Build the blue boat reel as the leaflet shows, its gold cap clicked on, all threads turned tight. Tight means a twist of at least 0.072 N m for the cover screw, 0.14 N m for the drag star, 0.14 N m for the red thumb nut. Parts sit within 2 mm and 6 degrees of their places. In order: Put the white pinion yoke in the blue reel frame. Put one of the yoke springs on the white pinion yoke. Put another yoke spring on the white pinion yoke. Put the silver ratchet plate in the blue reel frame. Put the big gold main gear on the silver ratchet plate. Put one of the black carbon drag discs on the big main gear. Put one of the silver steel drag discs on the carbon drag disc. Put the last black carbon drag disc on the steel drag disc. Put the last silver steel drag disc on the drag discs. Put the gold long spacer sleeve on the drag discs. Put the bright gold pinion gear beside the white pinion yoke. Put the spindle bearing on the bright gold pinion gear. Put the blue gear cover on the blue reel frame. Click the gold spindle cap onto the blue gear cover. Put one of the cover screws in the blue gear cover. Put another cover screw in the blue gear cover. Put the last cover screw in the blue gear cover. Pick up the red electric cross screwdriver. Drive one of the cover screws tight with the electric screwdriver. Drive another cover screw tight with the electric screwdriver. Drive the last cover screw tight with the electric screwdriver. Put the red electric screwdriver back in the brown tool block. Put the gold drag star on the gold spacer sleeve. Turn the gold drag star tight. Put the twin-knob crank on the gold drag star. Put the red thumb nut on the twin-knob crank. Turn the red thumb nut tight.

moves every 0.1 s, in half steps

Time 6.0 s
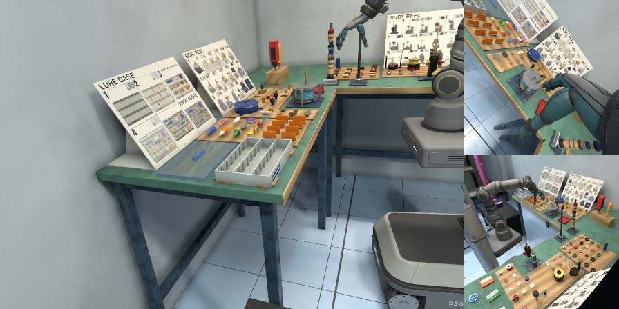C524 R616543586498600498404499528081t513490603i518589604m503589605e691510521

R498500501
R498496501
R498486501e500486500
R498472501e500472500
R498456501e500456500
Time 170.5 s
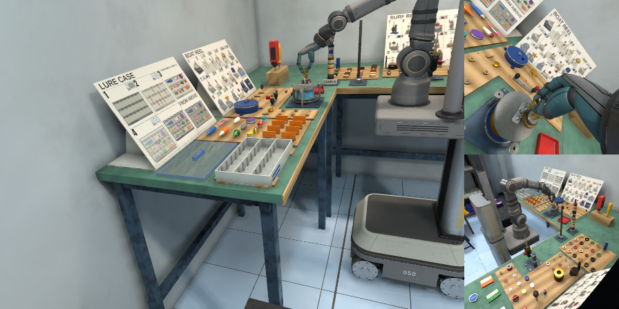C524 R570563595489599502411489544002t512530604i520548605m505543604e674498566

R501508504
R501510504
R501508504
R499506503
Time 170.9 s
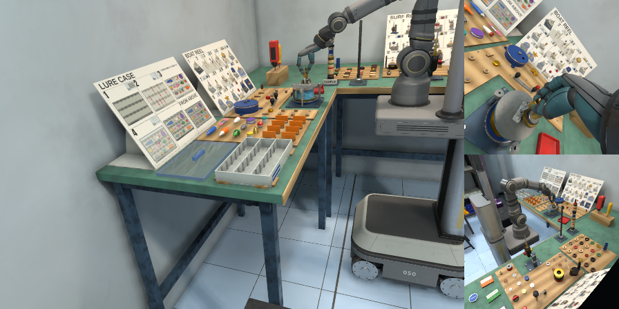C524 R571564595489599502411489544002t512530604i520548605m505543604e674498566

R499506503
R498506501
R500506500t503508498i499491497
R500506500
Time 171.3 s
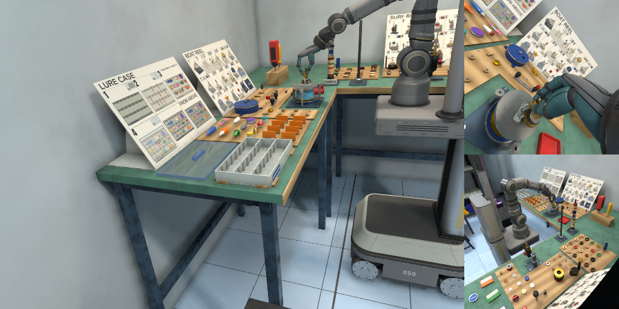C524 R570565595489599502411489544002t512530604i520547605m505543603e673498566

hold
R499500503
hold
hold
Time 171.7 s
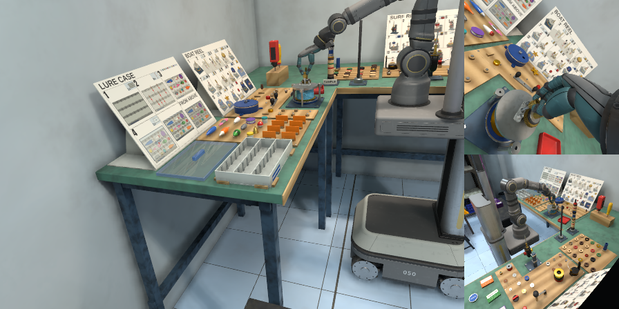C524 R571565595489599502411489544002t512530604i521547605m505542603e673498566

hold
hold
Rt503509497m500500501
hold
R498498501501500502500
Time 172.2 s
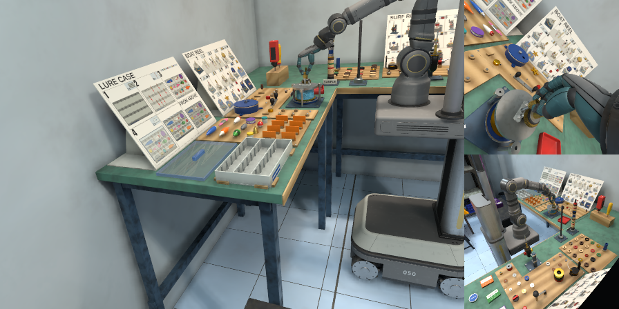C524 R571565595489599502411489544002t512530604i521547605m505542604e673498566

R499498503
R499500503
R501502504
R499502503i497491496m500500499
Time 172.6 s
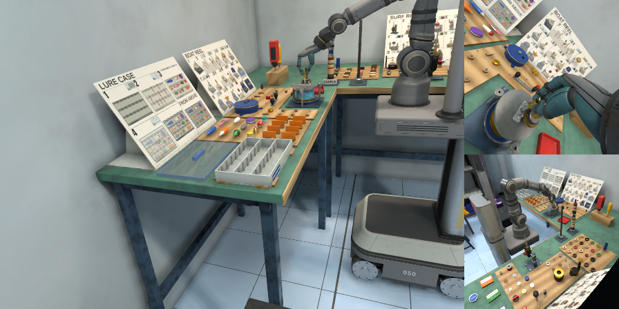C524 R571565596488599503411488544002t512530604i521547605m505542604e673498566

R497502502
hold
R497500499
R499500498
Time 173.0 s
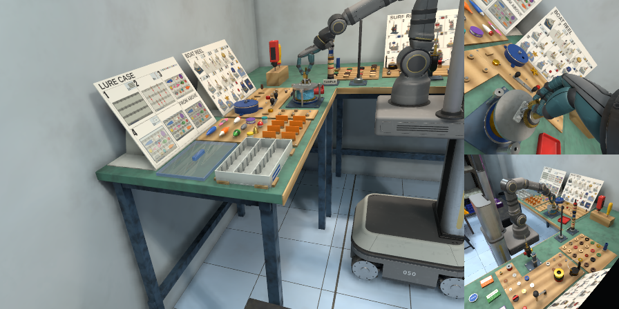C524 R570565596488599503411488544002t512530604i520547605m505542603e673498566

R501500497
R502500499
R503500501
R502500503
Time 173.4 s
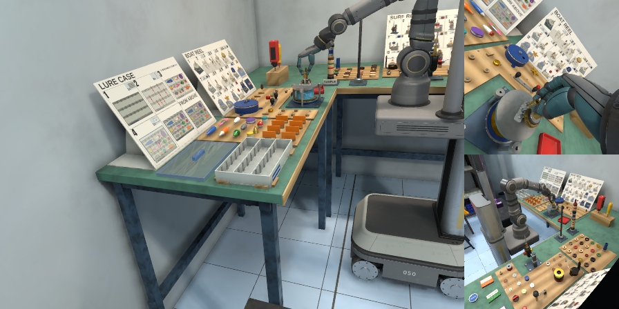C524 R571565595488599503411488544002t512530604i520547605m505542603e673498566

hold
R499500506
Rt504509498
R498502504
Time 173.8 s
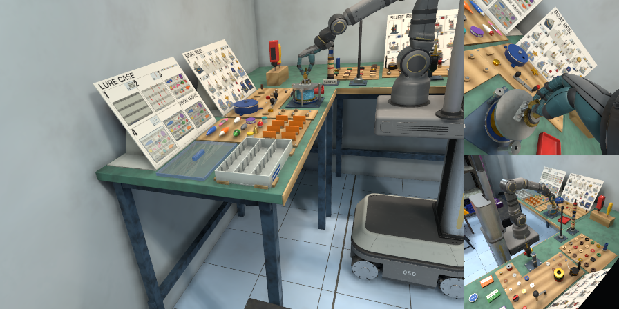C524 R571565596488599503411488544002t512530604i520547605m505542603e673498566

R498504501
hold
hold
hold
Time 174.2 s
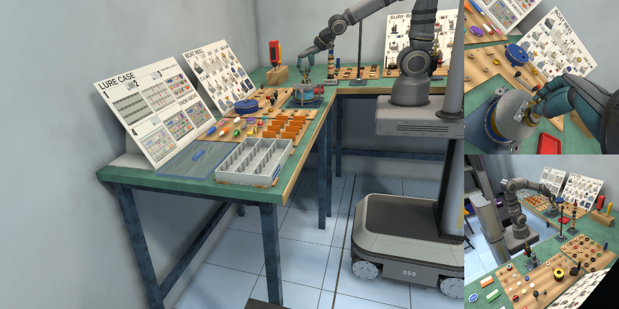C524 R571566596488599503411488544003t513529605i520547605m505542603e673498566

R498500501
hold
hold
R498514501t504510497m500501501
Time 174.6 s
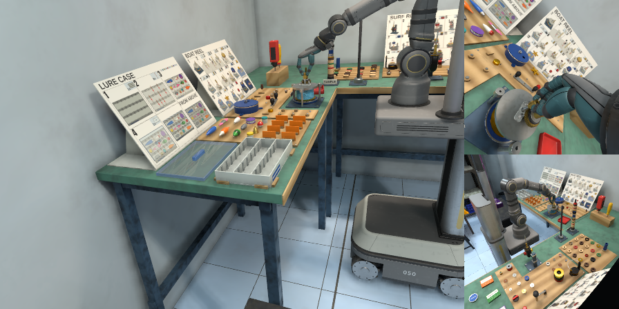C524 R571566595488599503411488544003t513529605i520547605m505542603e673498566

R498526501
R500536500
R500536500t503508498i498493498
R500528500t501503499i499498499
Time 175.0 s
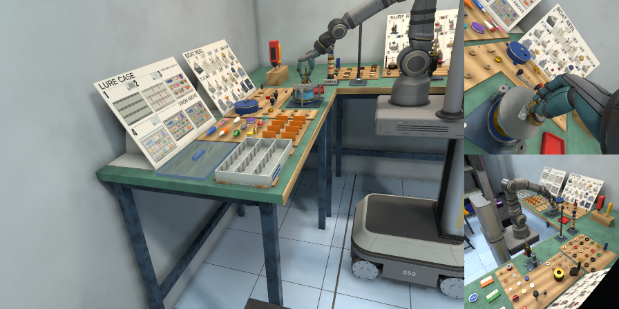C524 R571570595488599503411488544003t513529605i520547605m505543604e671497566

Rt500499500i500501500
Rt500498500m500501500
Rt500495500i501505500m500507500
Rt500497500i500503500m500507500
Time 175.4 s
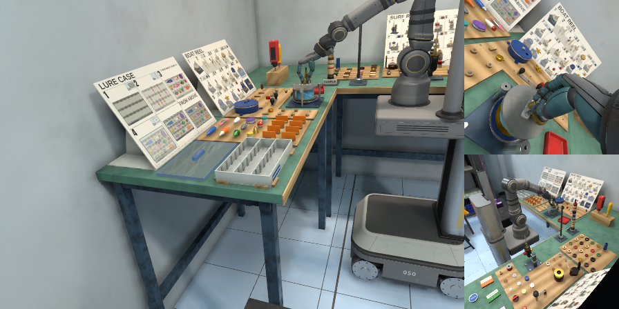C524 R571572595488599503411488544006t513529604i520549605m505545604e671497566

hold
Rt500496501
hold
Rt500495501
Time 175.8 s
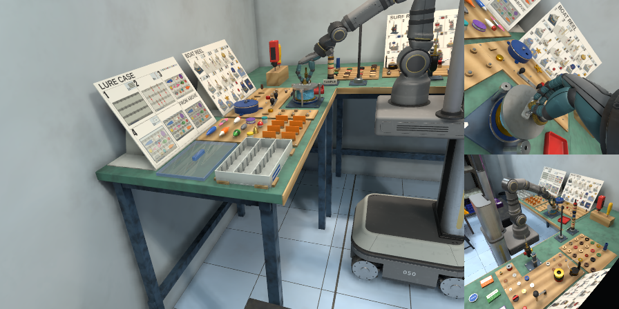C524 R571572595488599503411488544010t513529604i520551605m505550604e670497566

hold
Rt500494501
hold
Rt500493501
Rt500493502
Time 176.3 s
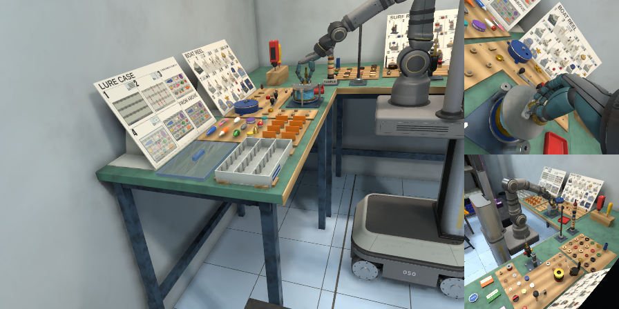C524 R570572595488599503411488544010t513528604i520551605m505550604e670497566

R500496500
R501472502t499492502
R499442506
R494410523496500501500
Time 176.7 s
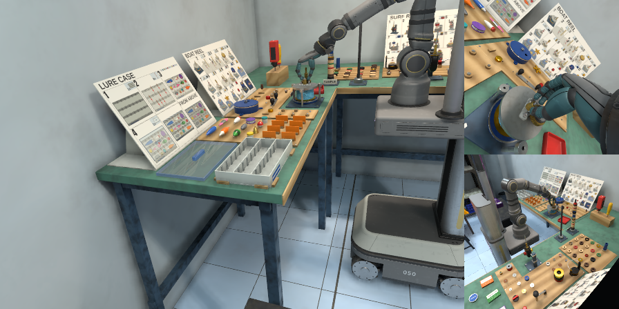C524 R571569595488599503411488544016t512522605i520551605m505550604e672498566

R484398547493500500500t500502500i500501500m500501501
R473428581487500499500t501505499
R464478607484498499500m500502501
R459532620483498500500t500504499
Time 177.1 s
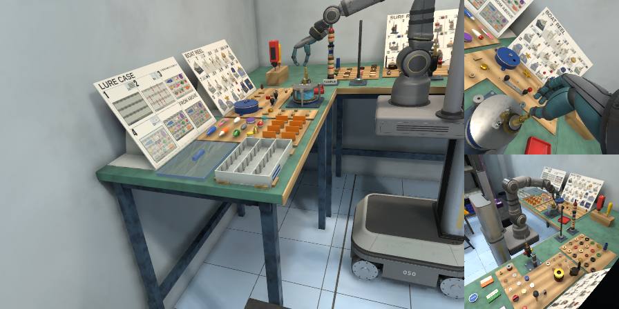C524 R567557605489599497411491545015t513524605i520552605m505551605e669497569

R460570622484498501500
R464590617484500501500
R466602613484500501500
R467608607484500501500
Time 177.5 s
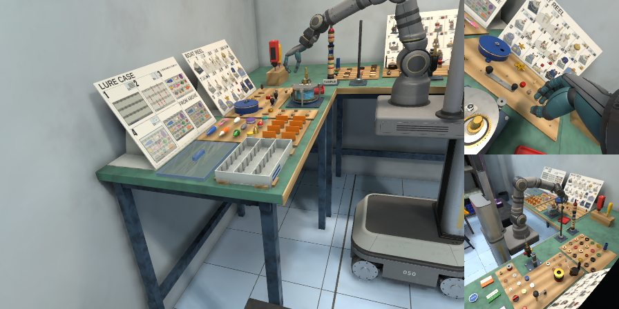C524 R561569623489599488411496545013t513526605i520552605m505552605e652500575

R468608602486500500500
R473600584488500501500
R481584564491500501500
R488558540
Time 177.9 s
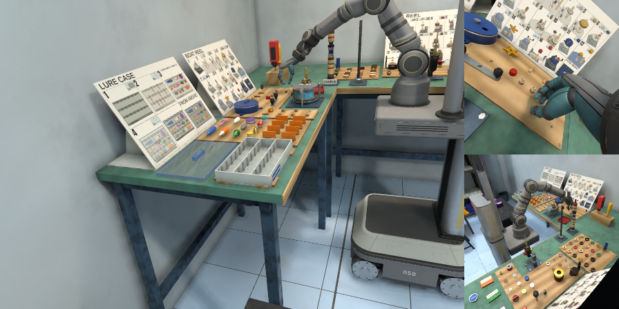C524 R557585637490598480411499545013t513526605i520552605m505552605e638508586

hold
hold
hold
hold
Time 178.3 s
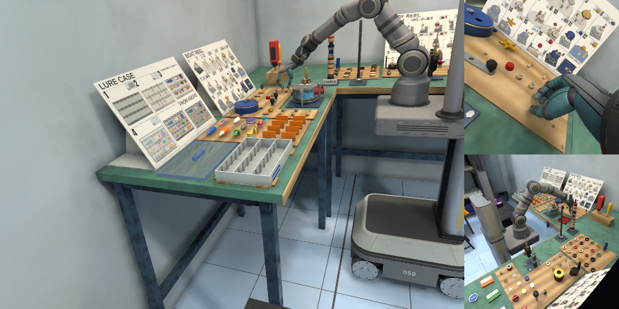C524 R556589639489597480411499545013t513526605i520552605m505552605e637510589

hold
R500500500t500496501i500506502m500497498
Rt500485502i498518503m499488488
Rt500472501i497529501m499483472
Rt500468498i495530497m500489465
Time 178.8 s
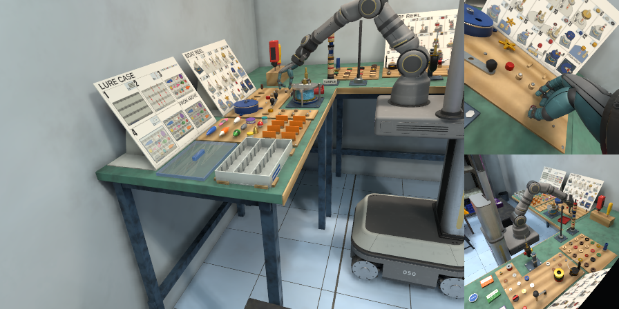C524 R556589639489597480411499545028t512514607i519568608m504541593e637510589

Rt500475497i495521496m501496470
Ri495510497
Rm500500493
hold
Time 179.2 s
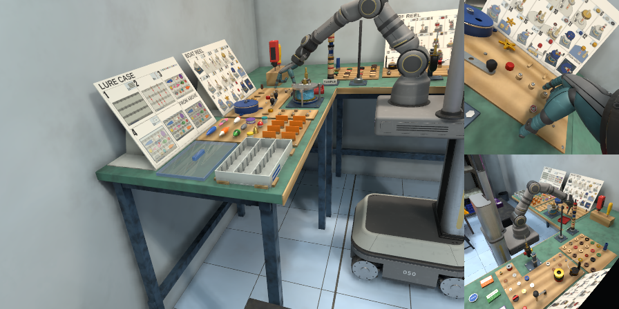C524 R556589639489597480411499545060t512490603i513588604m505537564e637510589

Rt500503501i499497501
R501502502t500508501i500492500
R501506502t500511497i500488494
R501510502t500513491i500488490
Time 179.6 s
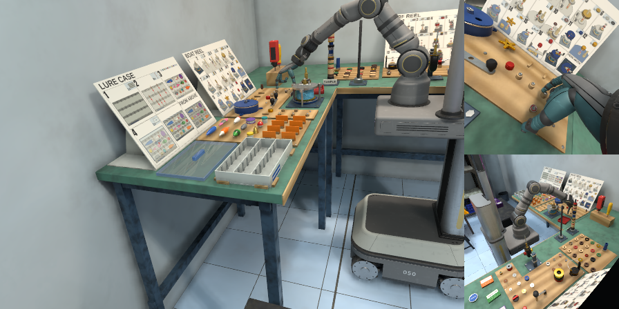C524 R556589639489597480411499545045t512499604i513577603m505536563e637510589

R500514500t500511488i500489487
R500516500t501510488i501490491
R500518500t501511493i501490495
R501516502t501511497i501491499
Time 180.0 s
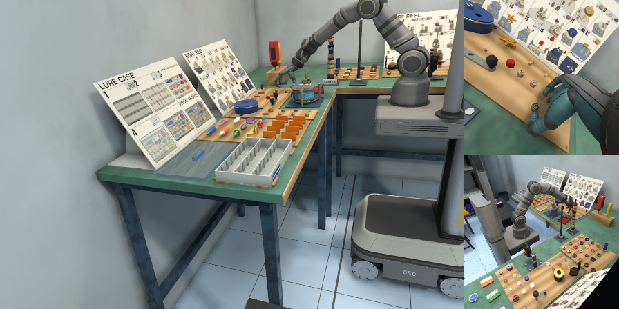C524 R556592639489597480411499545025t513512591i513564591m505536563e636511590

R501516502i501495500
R501514502t500503499i500496500
R501512502t500501500
R501510502i500498500
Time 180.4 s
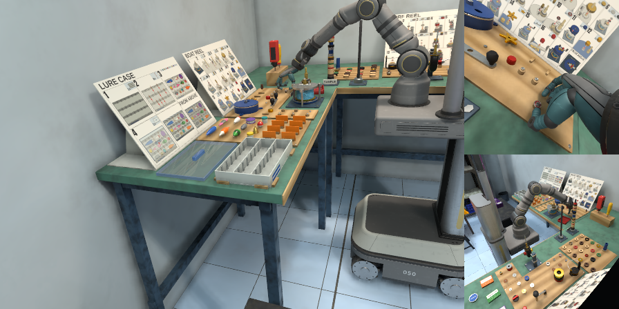C524 R556594639489597480411499545018t513518591i514559592m505536563e636512590

R500508500t500501500
Rt500500499i500498500
Rt501503499i501496499m500500498
Rt500501500i500499500m501500500
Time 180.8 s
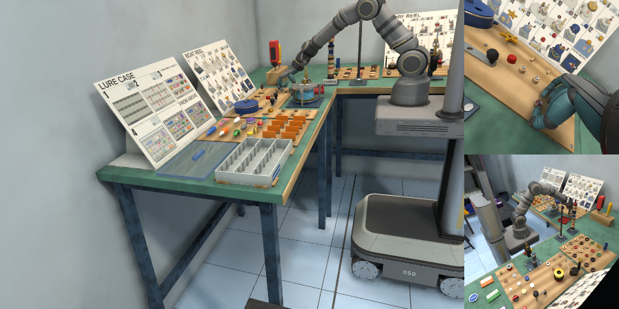C524 R556595639489597480411499545015t514519590i514557591m505536562e635512591

Rt500503500i500498499m500500499
Rt500501500i499502500m500500501
Ri500502500
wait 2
R500502500
hold
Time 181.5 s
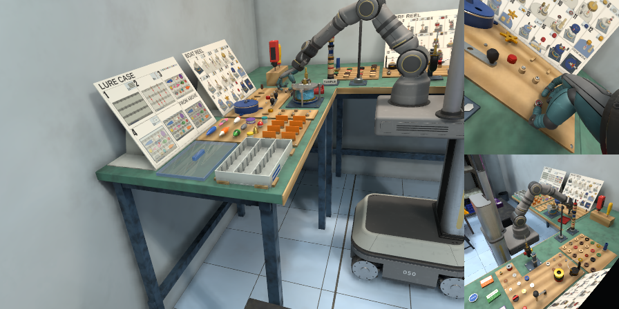C524 R556595639489597480411499545014t514521590i514558591m505536562e635512591

hold
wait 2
Rt501504500i500496500
hold
Ri501495500
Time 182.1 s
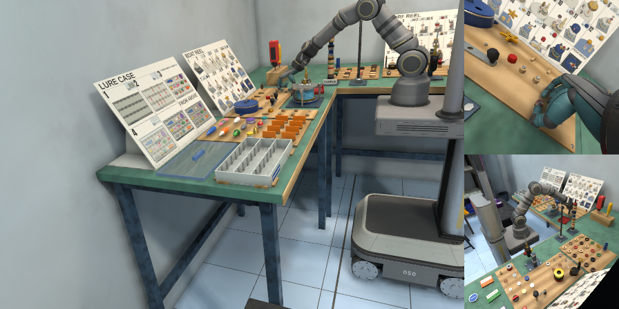C524 R556595639489597480411499545011t514523590i514556591m505536562e635512591

Rt500503500i500495500
Ri500495500
Ri500495500
Rt500502500i501495500
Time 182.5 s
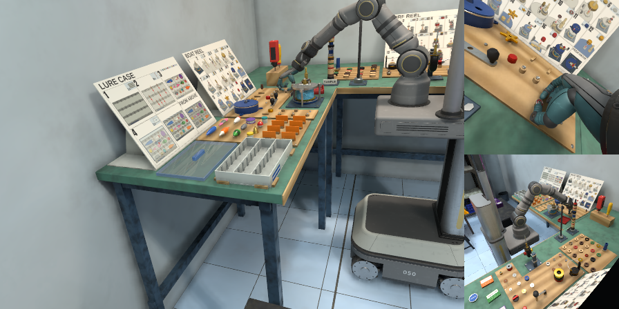C524 R556595639489597480411499545005t515526590i515551592m505536562e635512591

Rt500502500i501495500
Rt500499500i500499500
Rt500502499i500498498m500500499
Rt500503498i500497497m500500497
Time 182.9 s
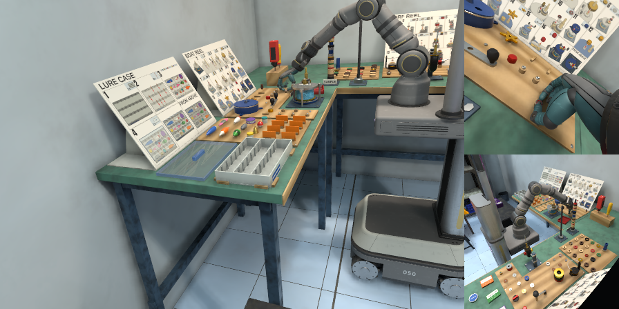C524 R556595639489597480411499545005t514526590i515549592m505536562e635512591

Rt501505498i501496498
Rt501504499i501497499m500500497
Rt500502499m500500497
Ri500498499
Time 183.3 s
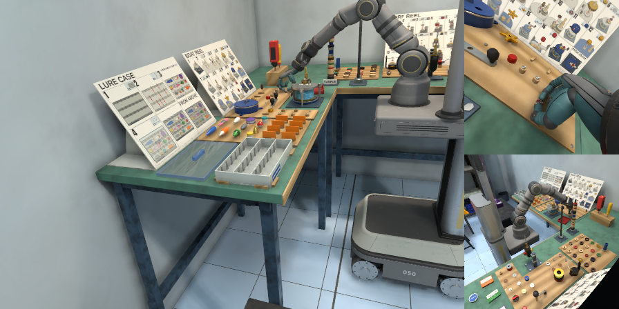C524 R556595639489597480411499545004t515526590i516549592m505536559e635512591

hold
hold
hold
hold
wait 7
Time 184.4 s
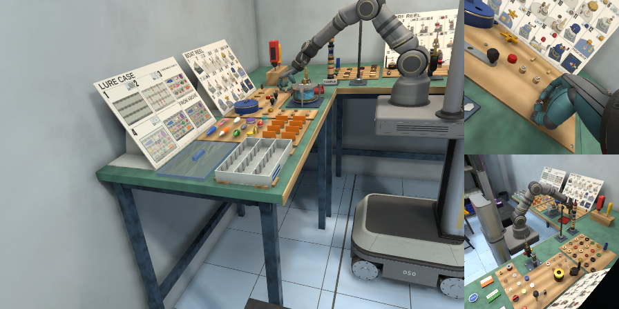C524 R556595639489597480411499545004t514526590i515549591m505536557e635512591

R500496500
R500492500
R500486500
R502476499
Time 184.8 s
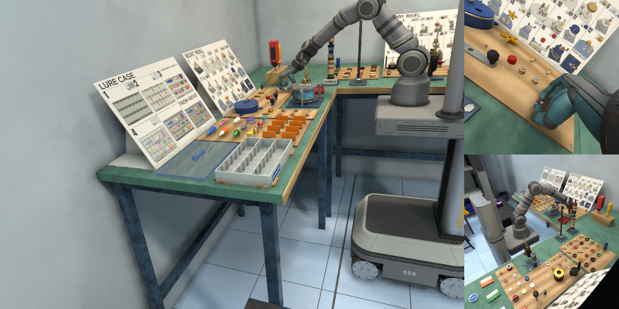C524 R556594639489597480411499545004t514526590i515549591m505536557e636512591

R503456491
R508436476502500499500
R514416457503500498500
R519406439505500497500
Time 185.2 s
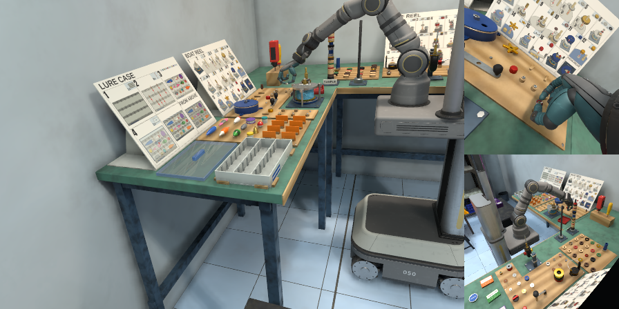C524 R558584635489598481411499545004t514526590i515549591m505536557e639508586

R524402428505500497500
R525400423505500497500t501503499
R525402420505500497500i500497499
R526404417507500495500t501504499m500501499
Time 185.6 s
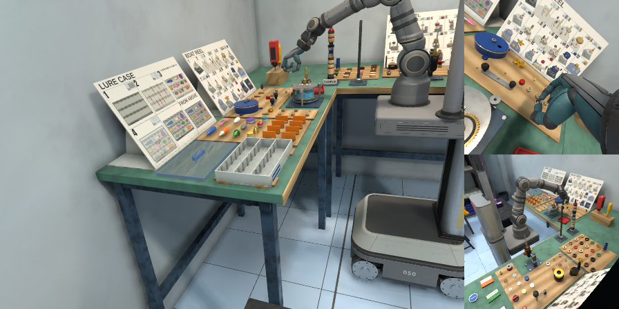C524 R561569623491598484411499545003t515526590i515549591m505536557e649501577

R528412410507500495500i501496499m500501498
R530422402507500495500t500504499i501496499
R532446391508500497500i501496499m500500498
R495514521498500501500t499503501i500497501m500499507
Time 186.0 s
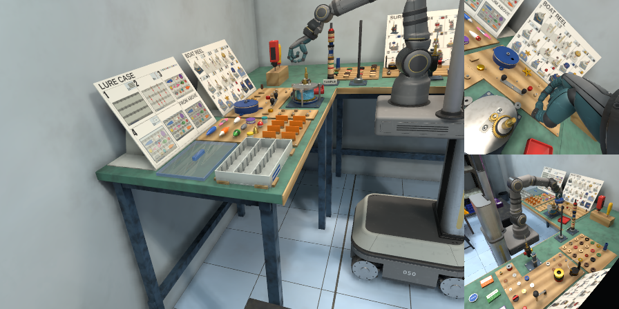C524 R566558608492599488411499545000t515531589i516544590m505537555e663498571

R484532555
Rt500503501
Rt500504501i500499500
Rt500504500
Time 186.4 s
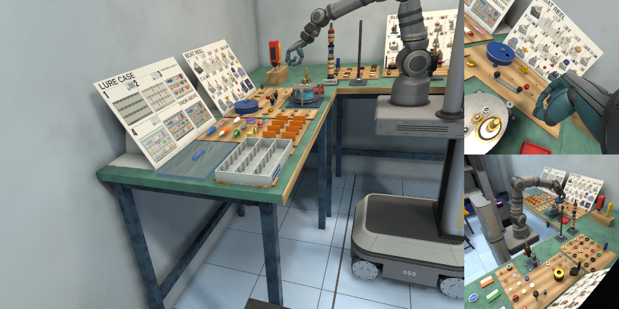C524 R563562616492599485411499545000t515533591i516543592m505536562e657499572

R498506501500494500500t500497500i499506500
R492524496498478501500t500490500i499511500
R488546489496456501500t500488500i499513500
R483566485491428501500i499509500
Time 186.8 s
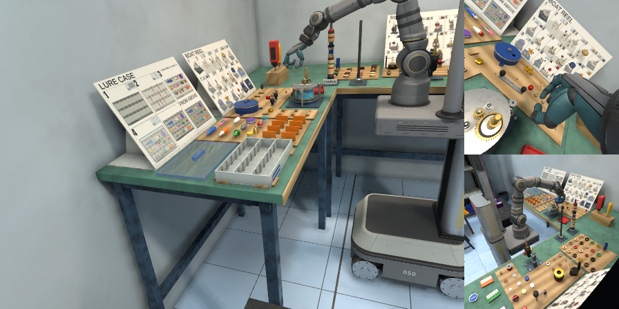C524 R562566615494598483405500533008t514525591i515554592m505536562e655499573

R479576483489414502500
R481586486489422502500
R483592490492442503500
R490598492
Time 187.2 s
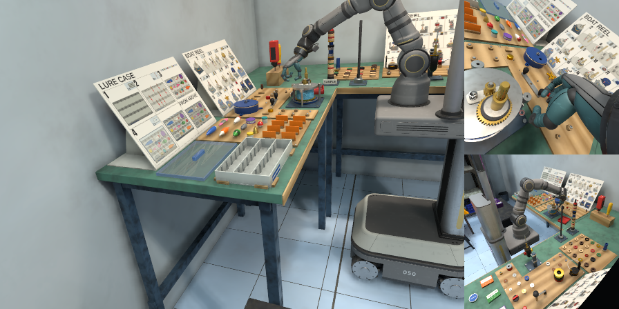C524 R559580612502597478400500494012t514522591i514557592m505536562e643504580

R493596497
R497586499
R498568501
R501544502
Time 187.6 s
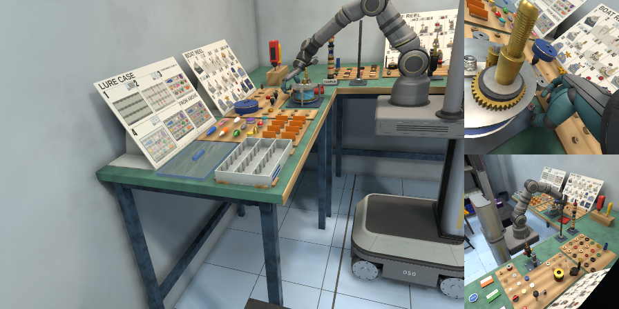C524 R559593611502597477400500490012t514522591i514557592m505536562e637508584

hold
hold
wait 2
R500500500
R500502500
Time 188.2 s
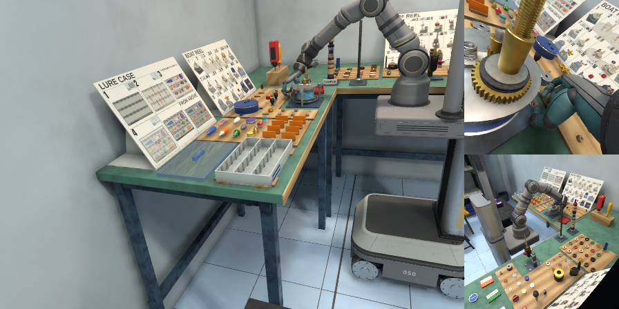C524 R559595611502597477400500490012t514522591i514557592m505536562e636509585

R501508497500498500500
R499512496
R501514494
R501514494
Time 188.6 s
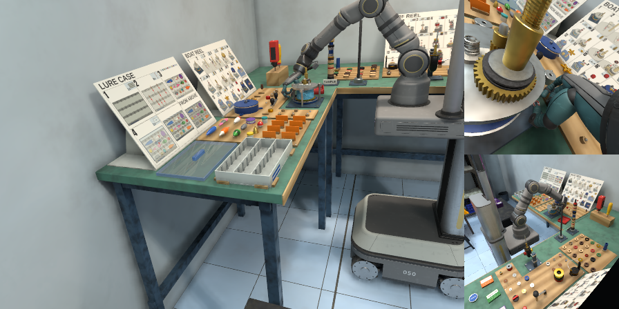C524 R559596611502597477401500490012t514522591i514557592m505536562e636510585

R501514494
hold
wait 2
Rt500501500i500499500
Rt500505500i500495500
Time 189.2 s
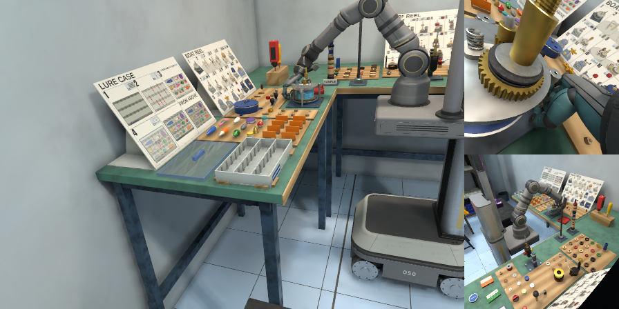C524 R559598610502597477401500490012t514522591i514557592m505536562e635510585

hold
Ri500495500
Ri501494500
Rt500501500
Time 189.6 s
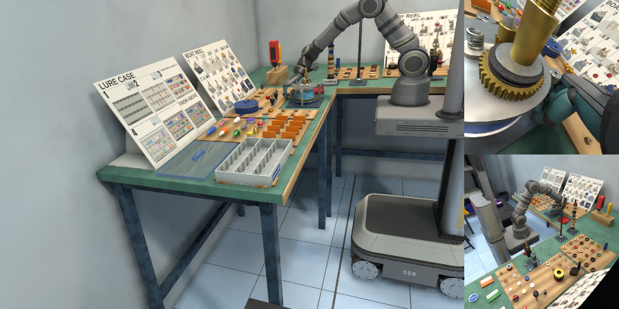C524 R559598610502597477401500490005t514527591i515551592m505536562e635510585

Rt500499500
Rt500499499i500498498m500500499
Rt500502498i500497497m500500498
Ri500498498m500500497
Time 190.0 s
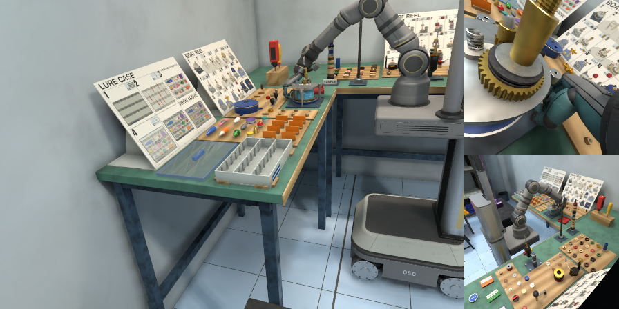C524 R559598610502597477401500490004t514526590i515549591m505536562e635510585

Rt501505498i501497499m500500497
Ri501496499m500500497
Rm500500497
hold
